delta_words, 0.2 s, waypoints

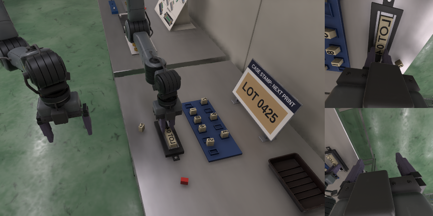R -259 505 460, 0 100 0, -97 0 -26, 94. L 16 669 636, 0 100 -1, -96 0 -26, 23. Base. Camera 712, 0 67 74, 100 0 0

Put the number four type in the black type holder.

R right 0 L right 0 tipaway 0 open 11
